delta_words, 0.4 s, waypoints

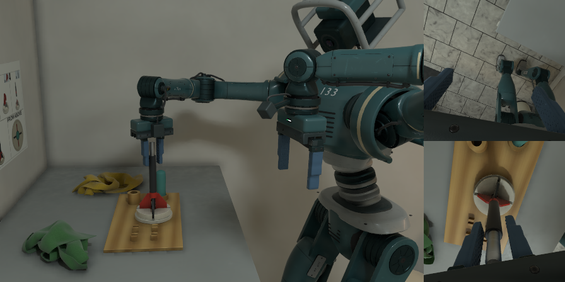R -164 366 1181, 0 100 0, 83 0 55, 31. L 172 273 811, 0 100 0, -30 0 95, 110. Base. Camera 1401, 0 25 97, 100 -1 0

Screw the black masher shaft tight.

R right 0 ccw 48 L right 0 B500500500
